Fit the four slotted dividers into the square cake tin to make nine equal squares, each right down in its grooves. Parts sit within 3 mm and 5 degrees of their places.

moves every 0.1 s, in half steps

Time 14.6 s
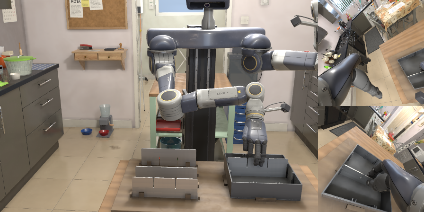C516 R585623501498600491481491402000t515540624i524551626m507553625r490544556l478542551e513586544 L633554498500600500492500600096t515512623i521394624m504394625r487393622l472396602e667551574

hold
hold
hold
R498504502t502508497i499495498m499496498
R498506502t501503499i500498499m500499499
Rt500499500i500501500m500501500
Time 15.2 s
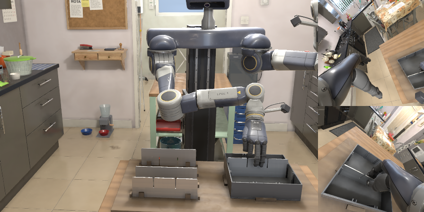C516 R585624501498600491481491402000t515539624i524551626m506554625r490544556l478542551e513586545 L633554498500600500492500600096t515512623i521394624m504394625r487393622l472396602e667551574

Rt500498500i500503500m500502500
Rt500497500i500503500m500503500
Rt500496500i500504500m500504500
Rt500491500i500512500m500510500r500498504l500499504
Ri499511500r500499503l500499503
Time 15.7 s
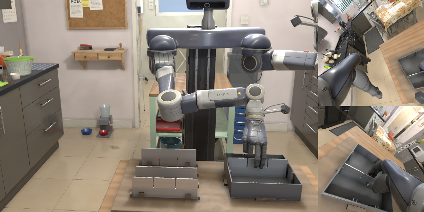C516 R585625501498600491481491402015t515532625i524561626m506562625r490542558l478541553e513587545 L633554498500600500492500600096t515512623i521394624m504394625r487393622l472396602e667551574

R496486503r500498506l501498505
R496468503m500502501r500499503l500500503
R496446501l500500503
R494426499r500500502l500500503
R470432491500498500500l501500502
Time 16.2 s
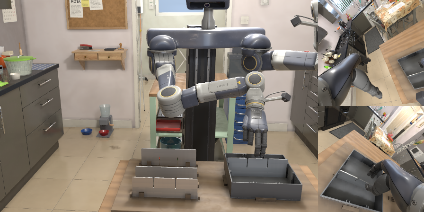C516 R584614501498600491481491402022t515528624i523566626m507566626r490541562l478540557e514582543 L633554498500600500492500600096t515512623i521394624m504394625r487393622l472396602e667551574

R435456479r500500502e446482491
R409480469502498500500r500500502l501500501e420494498
R401494466e414506507
R399500467500498500500l500499501e415510513
R401502466500496500500r500499501e416512519
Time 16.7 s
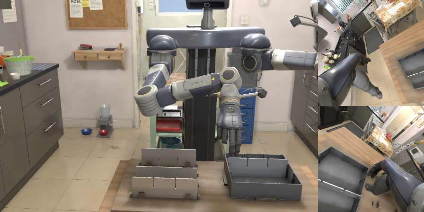C516 R559608492499600491483491402022t515528624i523566626m507566626r490541565l479539559e494581544 L632554498500600500493500600096t515512623i521394624m504394625r487393622l472396602e667551574

R400502464500496500500e421512524
R400500464e426510527
R401502466500498500500e432510530
R401502466e436508531
R400500464500498500500e443506532
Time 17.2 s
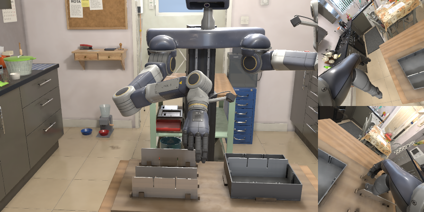C516 R532609482499600492486492401022t515528624i523566626m507566626r490540566l478539560e473584551 L633554498500600500492500600096t515512623i521394624m504394625r487393622l472396602e667551574

R400500464500496500500e449504531
R401504466e453504533
R403506468e460502529
R425518474500498500500
R455532485
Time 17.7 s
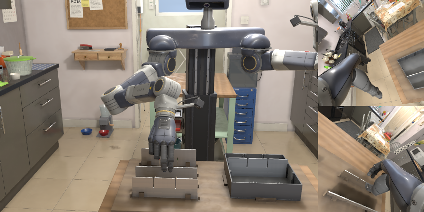C516 R508612473499600492488492401023t515528624i523566626m506566626r490540566l478539560e461585560 L632554498500600500492500600096t515512623i521394624m504394625r487393622l472396602e667551574

R481532495
R494520499
R498510502
hold
hold
hold
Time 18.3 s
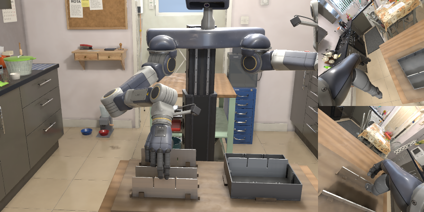C516 R506616472499600492488492401023t515528624i523566626m506566626r490540566l478539560e461589562 L632554498500600500492500600096t515512623i521394624m504394625r487393622l472396602e667551574

hold
hold
R502498502
hold
R502498502
hold
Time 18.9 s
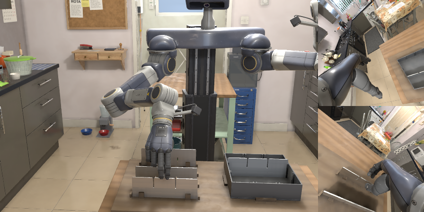C516 R507616472499600492488492401023t515528624i523566626m506566626r490540566l478539560e461588561 L632554498500600500492500600096t515512623i521394624m504394625r487393622l472396602e667551574

hold
R498516502t500505500i500494500m500494500
R498532500498500500500
R498534500t500505500i500494500m500494500
R498526500t500505500i500494500m500494500
